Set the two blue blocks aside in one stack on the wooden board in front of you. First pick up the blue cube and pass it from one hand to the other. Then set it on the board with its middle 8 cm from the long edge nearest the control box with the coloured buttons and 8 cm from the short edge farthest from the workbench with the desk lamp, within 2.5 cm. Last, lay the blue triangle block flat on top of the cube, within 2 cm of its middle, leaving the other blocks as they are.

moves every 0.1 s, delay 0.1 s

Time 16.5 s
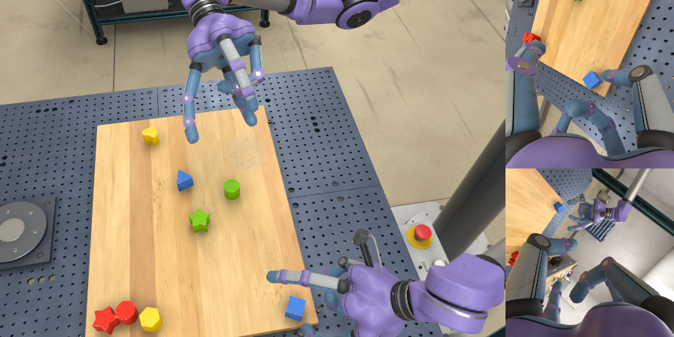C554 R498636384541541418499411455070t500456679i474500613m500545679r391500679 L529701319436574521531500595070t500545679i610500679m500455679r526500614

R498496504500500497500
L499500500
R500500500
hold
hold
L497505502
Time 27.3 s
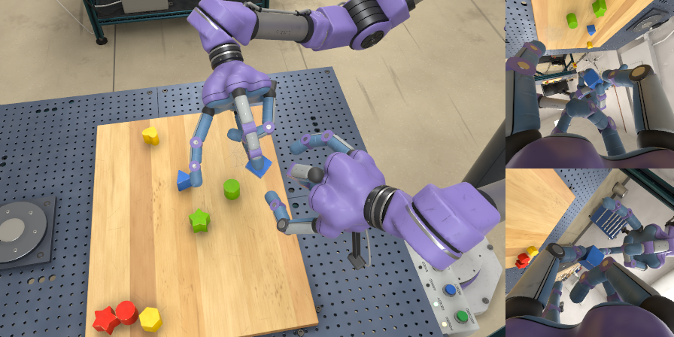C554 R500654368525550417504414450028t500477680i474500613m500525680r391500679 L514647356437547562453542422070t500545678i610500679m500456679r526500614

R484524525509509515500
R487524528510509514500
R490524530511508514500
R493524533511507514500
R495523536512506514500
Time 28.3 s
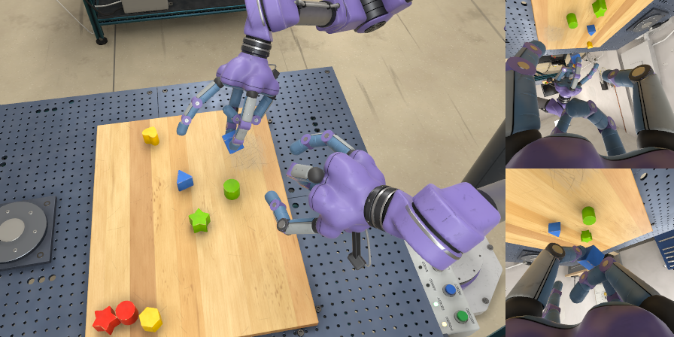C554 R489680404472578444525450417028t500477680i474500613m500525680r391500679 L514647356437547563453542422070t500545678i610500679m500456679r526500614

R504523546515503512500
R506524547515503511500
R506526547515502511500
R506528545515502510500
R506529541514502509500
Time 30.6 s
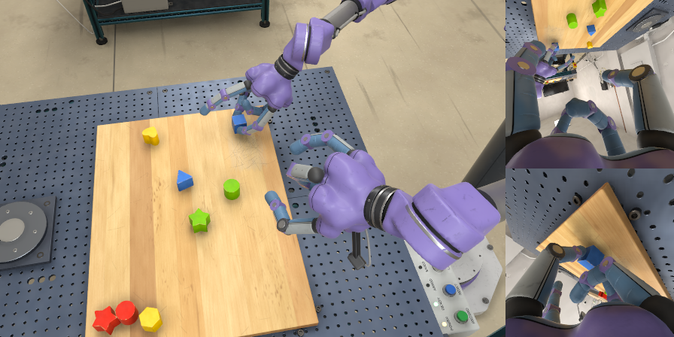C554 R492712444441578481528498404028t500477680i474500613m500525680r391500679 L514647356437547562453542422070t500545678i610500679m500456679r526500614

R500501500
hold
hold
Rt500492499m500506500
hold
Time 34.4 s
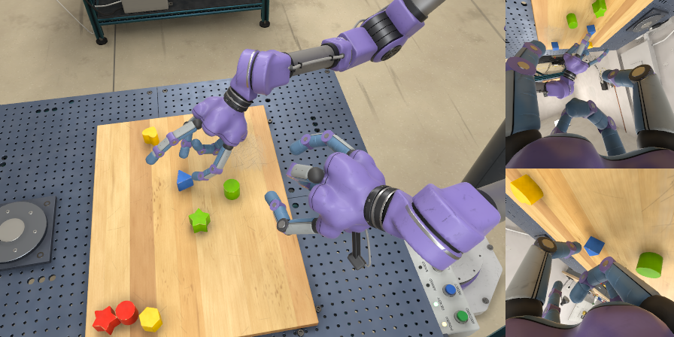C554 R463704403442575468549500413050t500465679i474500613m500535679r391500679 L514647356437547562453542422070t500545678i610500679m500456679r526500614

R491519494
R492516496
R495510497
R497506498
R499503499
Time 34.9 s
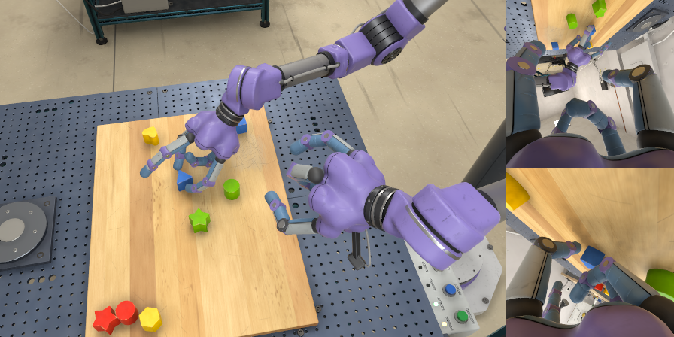C554 R459712401443575467549500413050t500465679i474500613m500535679r391500679 L514647356437547562454542422070t500545678i610500679m500456679r526500614

hold
hold
Rt500510500m500493500
hold
Rm500493500
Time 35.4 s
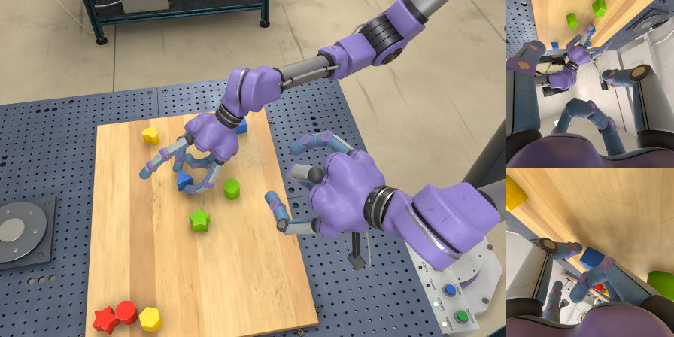C554 R459713401442575468549500413042t500470679i474500613m500532680r391500679 L514647356437547562453542422070t500545678i610500679m500456679r526500614

Rt500503500m500494499
Rm500496499
Rm500495499
Rt500502499m500494498
Rt500503499m500493498
Rt500504499m500492497
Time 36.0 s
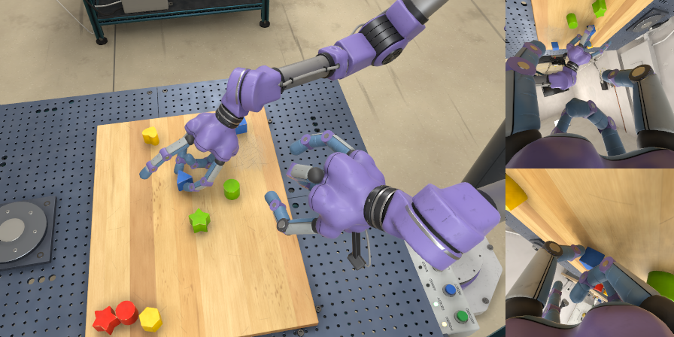C554 R459713401442575468549500413032t500474679i474500613m500526680r391500679 L514647356437547562453542422070t500545678i610500679m500456679r526500614

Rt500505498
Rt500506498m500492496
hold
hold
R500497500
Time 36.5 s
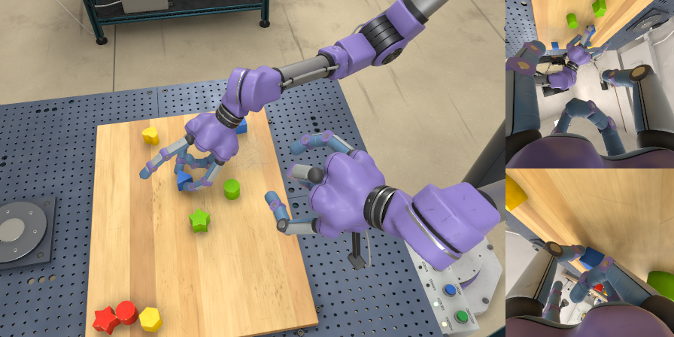C554 R459713401442575468549500413031t500475680i474500613m500525679r391500679 L514647356437547562453542422070t500545678i610500679m500456679r526500614

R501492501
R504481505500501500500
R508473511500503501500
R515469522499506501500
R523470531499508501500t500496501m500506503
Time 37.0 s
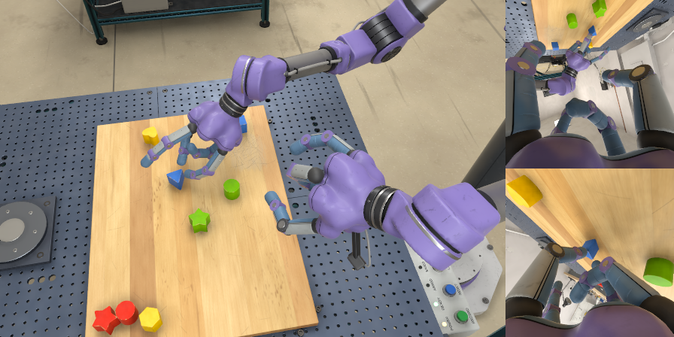C554 R461704404440574469546500411019t500480678i474500613m500518676r391500679 L514647356437547563453542422070t500545678i610500679m500456679r526500614

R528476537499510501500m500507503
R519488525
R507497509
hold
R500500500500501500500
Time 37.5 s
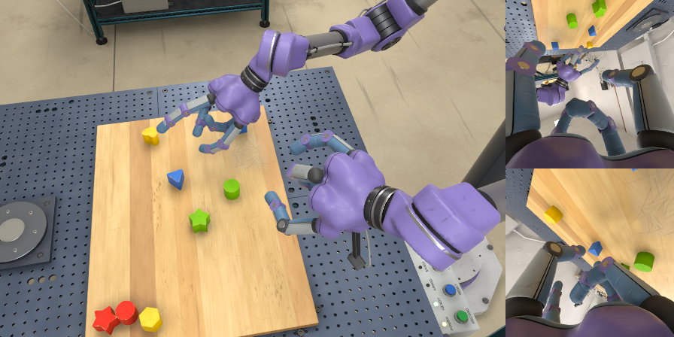C554 R470696416437573474537500407029t500475679i474500613m500524679r391500679 L514647356437547562453542422070t500545678i610500679m500456679r526500614

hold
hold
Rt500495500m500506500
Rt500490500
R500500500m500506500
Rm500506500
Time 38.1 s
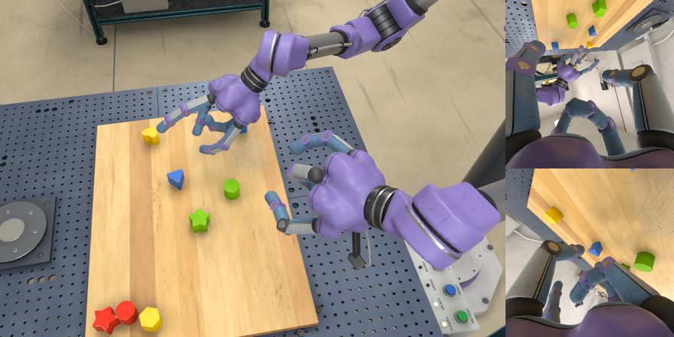C554 R470696416436573475536500407038t500471679i474500613m500528679r391500679 L514647356437547562453542422070t500545678i610500679m500456679r526500614

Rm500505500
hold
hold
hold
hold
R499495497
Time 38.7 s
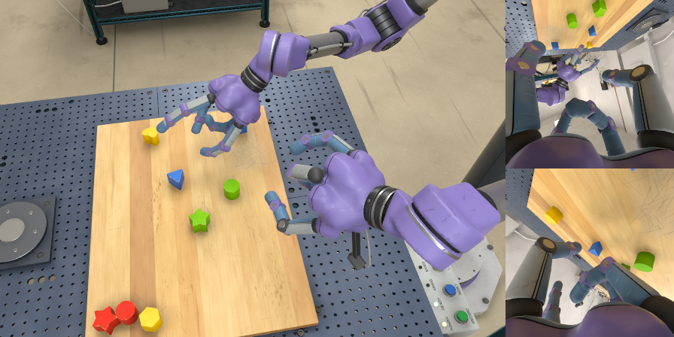C554 R470696416436573475536500407050t500465679i474500613m500535679r391500679 L514647356437547562453542422070t500545678i610500679m500456679r526500614

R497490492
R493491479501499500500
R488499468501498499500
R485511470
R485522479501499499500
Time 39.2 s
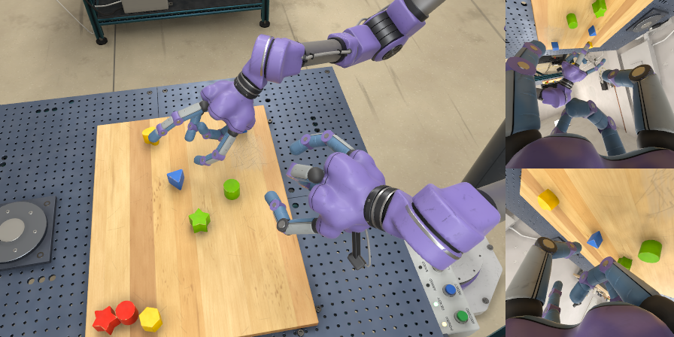C554 R466694406438574474538500407050t500465679i474500613m500535679r391500679 L514647356437547562454542422070t500545678i610500679m500456679r526500614

R489521489
R493513495500500500500
R497506499
R499503500
R499502500
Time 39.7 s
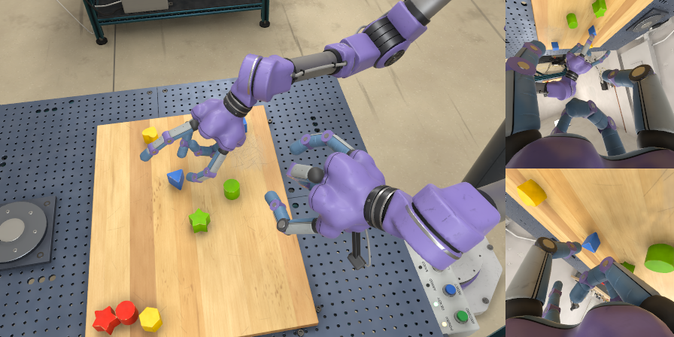C554 R462701402438575475538500408050t500465679i474500613m500535679r391500679 L514647356437547562453542422070t500545678i610500679m500456679r526500614

hold
hold
hold
R498504500
R495510499
R492516497
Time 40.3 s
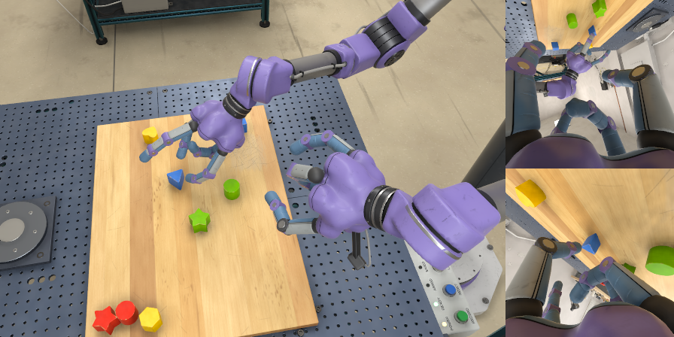C554 R461703402438575475538500408050t500465679i474500613m500535679r391500679 L514647356437547562453542422070t500545678i610500679m500456679r526500614

R490519495
R490519496
R492515496
R494511498500500500500
R497507498
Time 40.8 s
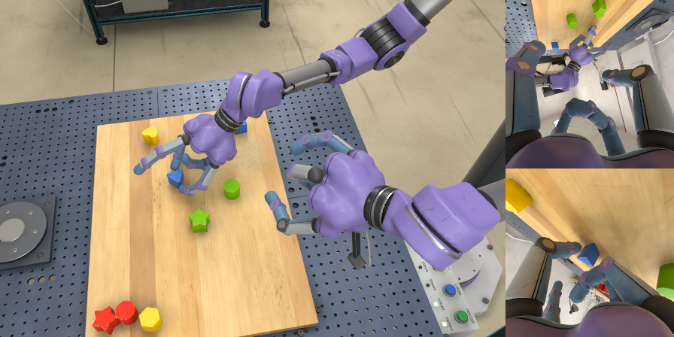C554 R456712400439575475538500408050t500465679i474500613m500535679r391500679 L514647356437547562454542422070t500545678i610500679m500456679r526500614

hold
R500500500
hold
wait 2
Rt500510500m500494501
hold
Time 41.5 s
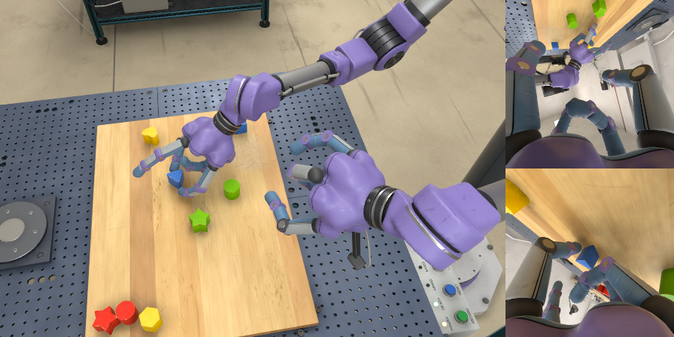C554 R456713399439575475538500408049t500466679i474500613m500535679r391500679 L514647356437547562453542422070t500545678i610500679m500456679r526500614

Rm500494501
Rm500493499
Rm500495499
Rm500495499
Rm500494498
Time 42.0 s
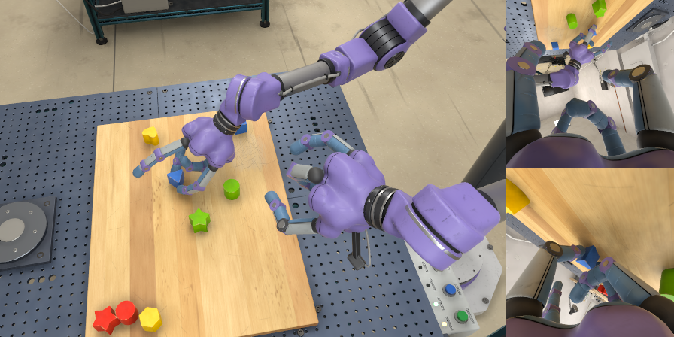C554 R456713399439575475538500408033t500475679i474500613m500527680r391500679 L514647356437547562453542422070t500545678i610500679m500456679r526500614

Rt500502499m500492497
Rm500492496
Rt500504498m500492495
Rt500505498
Rt500507497
hold
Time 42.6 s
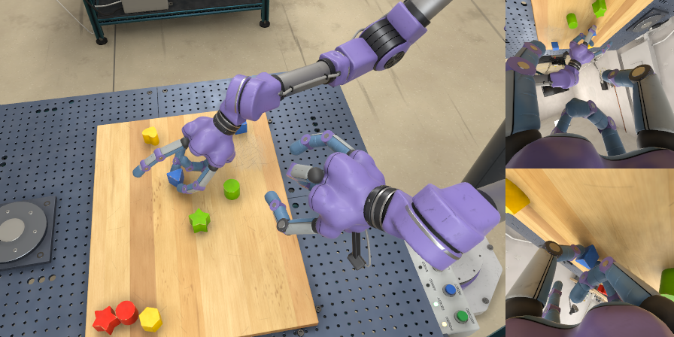C554 R456713399439575475538500408031t500474679i474500613m500524678r391500679 L514647356437547562453542422070t500545678i610500679m500456679r526500614

R500498500
R500495500
R502487503499501500500
R506477507499502500500
R514470516499503501500
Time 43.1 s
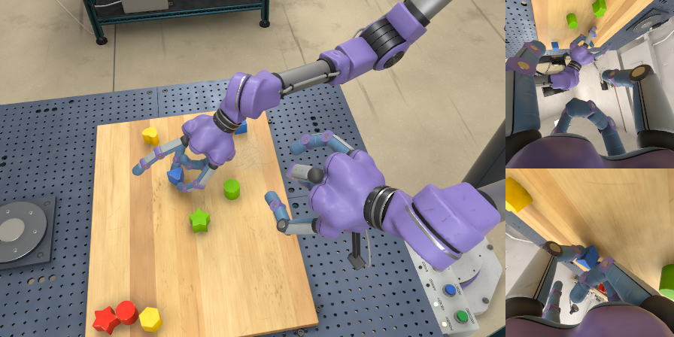C554 R456710400438575475538500407031t500475679i474500613m500525678r391500679 L514647356437547562453542422070t500545678i610500679m500456679r526500614

R523469526500505501500
R529474535500507501500
R533480538500508501500
R535487540501508501500
R537491541501508500500
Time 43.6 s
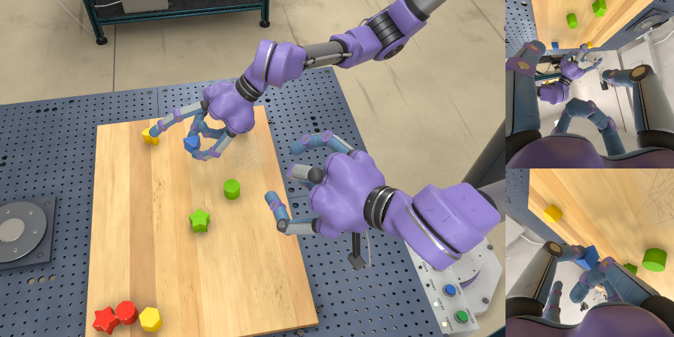C554 R466697412435573479530500404031t500475679i474500613m500525678r391500679 L514647356437547563453542422070t500545678i610500679m500456679r526500614

R537496541501508499500
R537500541501508499500
R533505537501507499500
R528509530501506498500
R520512520501504498500
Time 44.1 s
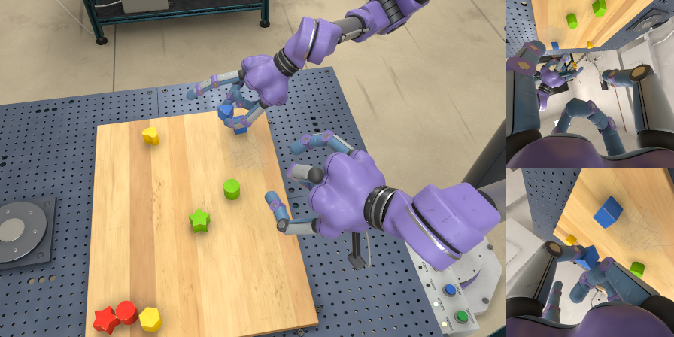C554 R487694436431572491514501401031t500475679i474500613m500525678r391500679 L514647356437547563453542422070t500545678i610500679m500456679r526500614

R511512511500502498500
R504508505
R501504502
R500501500501501499500
hold
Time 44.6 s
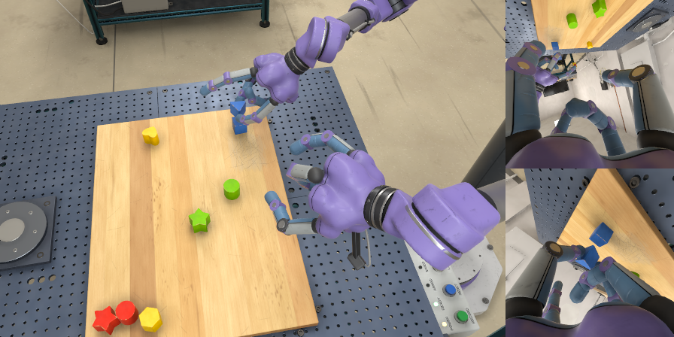C554 R492698442432573494511501401031t500475679i474500613m500525678r391500679 L514647356437547562453542422070t500545678i610500679m500456679r526500614

R500500500500500500500
hold
hold
R500502500
R500505500
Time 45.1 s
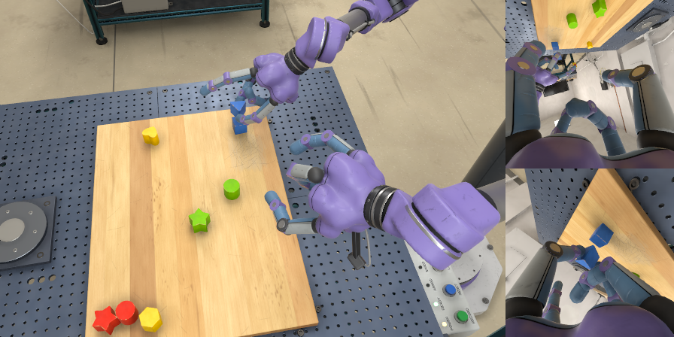C554 R492698442432574494510502401031t500475679i474500613m500525678r391500679 L514647356437547562453542422070t500545678i610500679m500456679r526500614

R501509501
R501511501
R500511501501500500500
R500509501
R500506500
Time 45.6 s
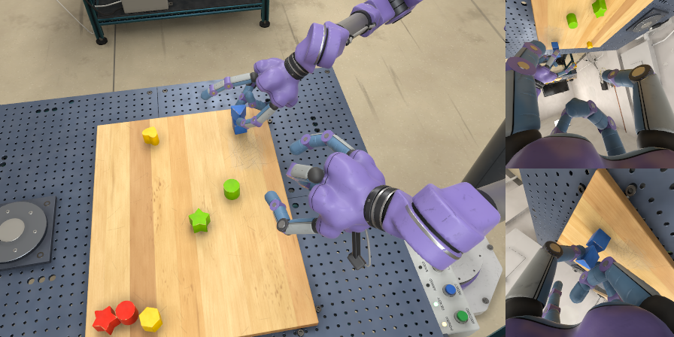C554 R492703443433574495510502401031t500475679i474500613m500525678r391500679 L514647356437547562453542422070t500545678i610500679m500456679r526500614

R501504501
hold
hold
hold
Rt500492498m500506500
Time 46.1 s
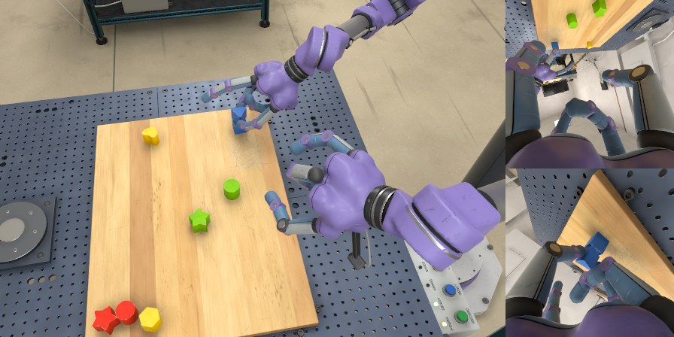C554 R493704443432574495510502401031t500475679i474500613m500525678r391500679 L514647356437547562453542422070t500545678i610500679m500456679r526500614

hold
Rt500492498m500506500
Rt500488500m500506499
Rt500486502m500507500
Rt500490502m500508500
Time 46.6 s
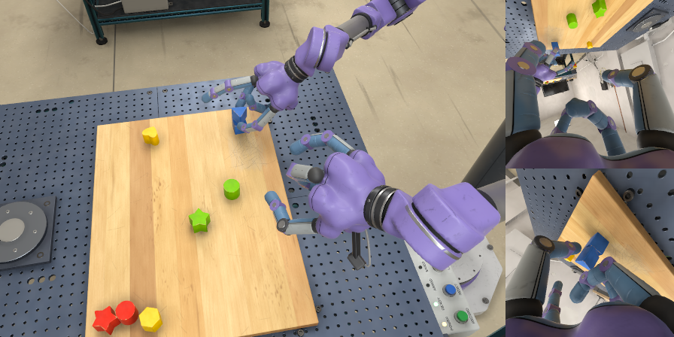C554 R493705443433574495510502401051t500462677i474500613m500532677r391500679 L514647356437547562453542422070t500545678i610500679m500456679r526500614

Rm500510501
Rm500508501
Rm500506501
hold
hold
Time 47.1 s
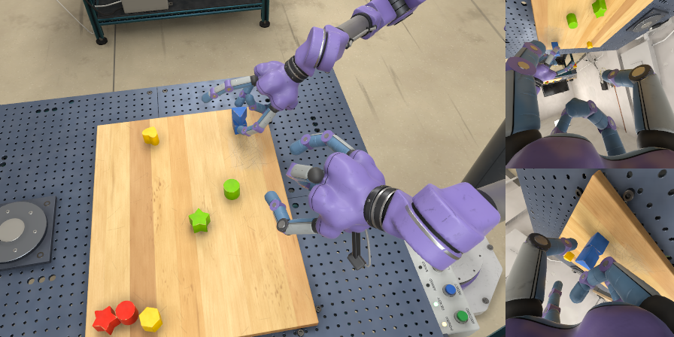C554 R493704443433574495510502401070t500455679i474500613m500544679r391500679 L514647356437547562453542422070t500545678i610500679m500456679r526500614

R501497500
R504492500
R508481500
R511471501
R511461501
R511456501500500499500
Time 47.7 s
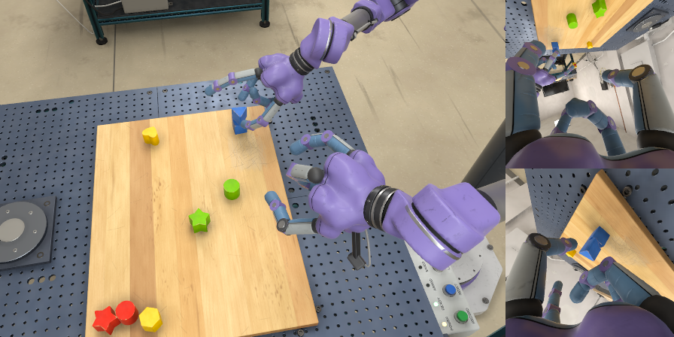C554 R496697443432573495510502401070t500455679i474500613m500545679r391500679 L514647356437547563453542422070t500545678i610500679m500456679r526500614

R509458500
R507465500
R505476500
R503485501
R501493501
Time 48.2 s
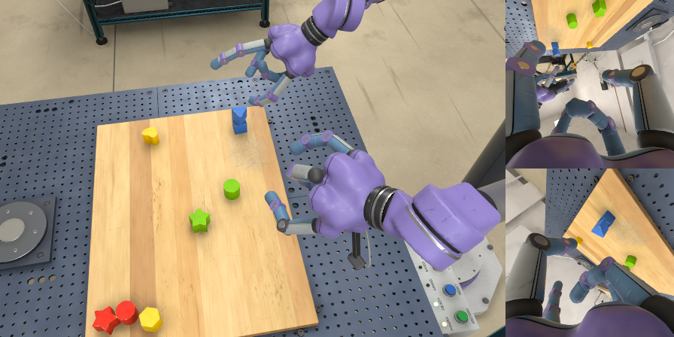C554 R500678443433574495510502401070t500455679i474500613m500545679r391500679 L514647356437547563453542422070t500545678i610500679m500456679r526500614

hold
hold
hold
hold
hold
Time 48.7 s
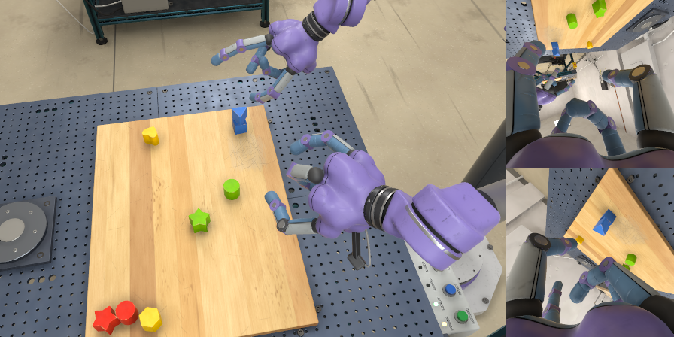C554 R501676444433574495510502401070t500455679i474500613m500545679r391500679 L514647356437547562453542422070t500545678i610500679m500456679r526500614

hold
hold
hold
hold
hold
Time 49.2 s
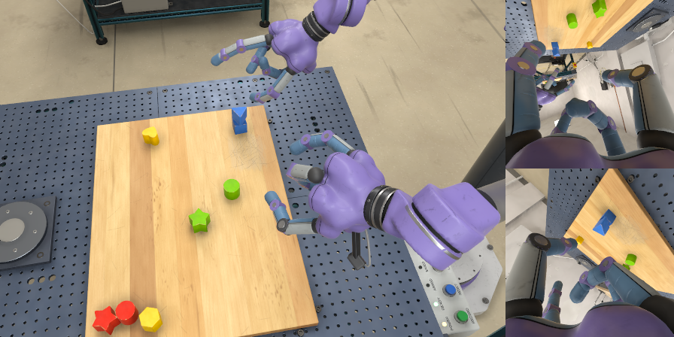C554 R501676444433574495510502401070t500455679i474500613m500545679r391500679 L514647356437547562453542422070t500545678i610500679m500456679r526500614

done
